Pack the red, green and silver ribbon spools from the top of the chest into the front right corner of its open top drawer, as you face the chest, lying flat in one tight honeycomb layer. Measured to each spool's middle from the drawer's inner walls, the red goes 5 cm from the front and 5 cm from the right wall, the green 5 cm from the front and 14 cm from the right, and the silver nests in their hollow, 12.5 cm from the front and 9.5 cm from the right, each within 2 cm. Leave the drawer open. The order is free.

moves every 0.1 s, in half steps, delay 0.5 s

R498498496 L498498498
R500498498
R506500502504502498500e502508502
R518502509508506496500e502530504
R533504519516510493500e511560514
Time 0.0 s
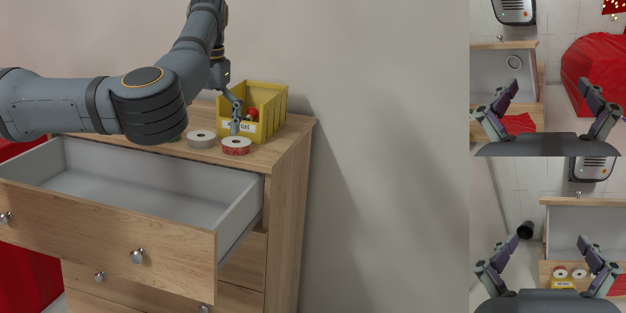C523 R487592495500600500408500540106e470555418 L306589573500600500408500540106e256509513

R553508528520516491500e507554516
R566514535524520491500e507566524
R578518545528526489500e508576534
R584524552530530489500e504588548
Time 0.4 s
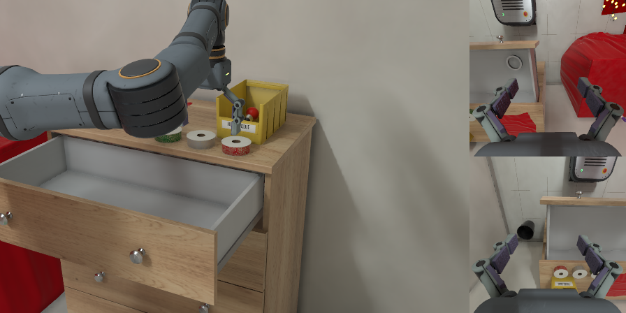C523 R488592495500600501409500540106e470552417 L306589573500600500408500540106e256509513

R589530560530534489500
R587540570530538489500
R582548578526540491500
R570558589524540491500
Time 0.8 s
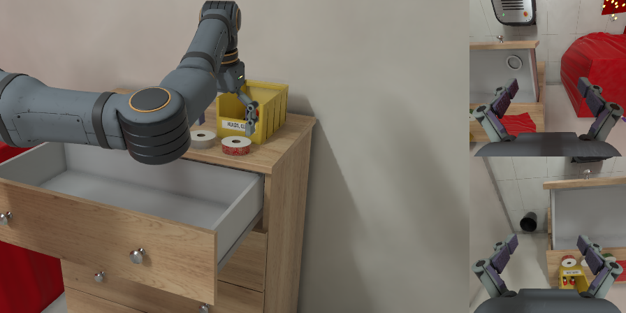C523 R497594500505599512413499549106e471562420 L306589573500600500408500540106e256509513

R552562598520536493500
R533566609514534493500 L496500498
R511564618510530494500
R488558627504526494500
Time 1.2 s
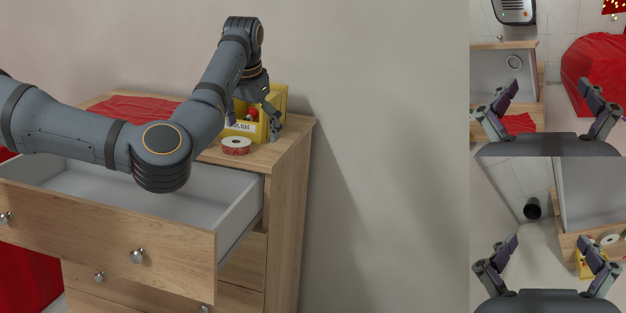C523 R512599511514595527424493565106e472579429 L306589573500600500408500540106e256509513

R464550632500520492500
R444536633498516492500
R430524629496510490500
R421510624493506488500
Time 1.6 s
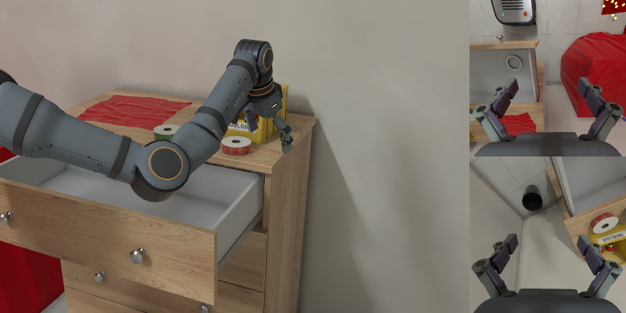C523 R522609526521592533438487577106e467594448 L306589573500600500408500540106e256509513

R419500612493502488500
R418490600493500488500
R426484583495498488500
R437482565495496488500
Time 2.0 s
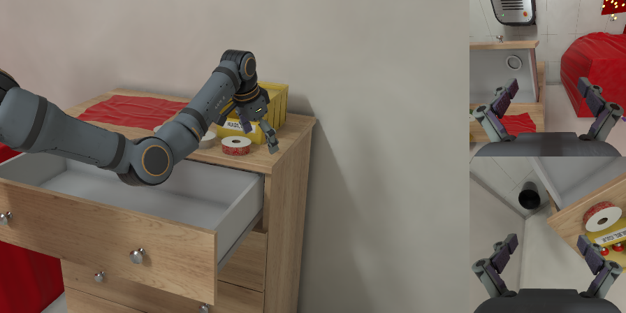C523 R516620551528591529449489585106e457600472 L306589573500600500408500540106e256509513

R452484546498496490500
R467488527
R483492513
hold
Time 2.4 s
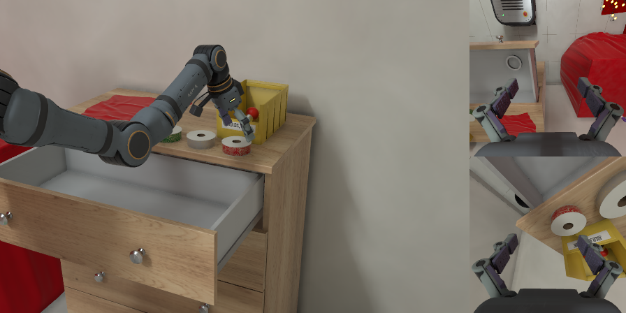C523 R505621568534591525450495586106e444598490 L306589573500600500408500540106e256509513

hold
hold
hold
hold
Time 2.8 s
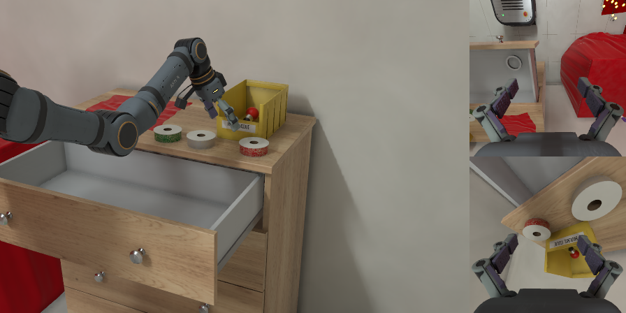C523 R495618578539589523448500585106e436596498 L306589573500600500408500540106e256509513

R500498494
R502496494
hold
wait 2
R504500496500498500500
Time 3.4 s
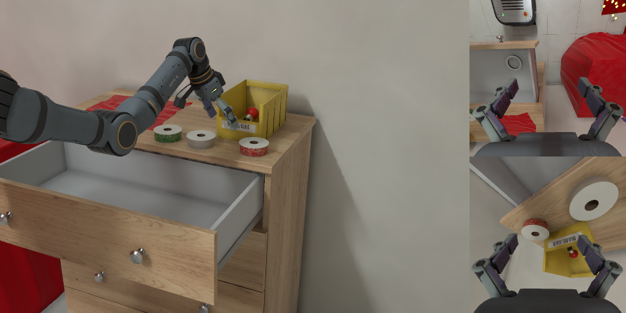C523 R494618579539589524448500585106e436596498 L306589573500600500408500540106e256509513

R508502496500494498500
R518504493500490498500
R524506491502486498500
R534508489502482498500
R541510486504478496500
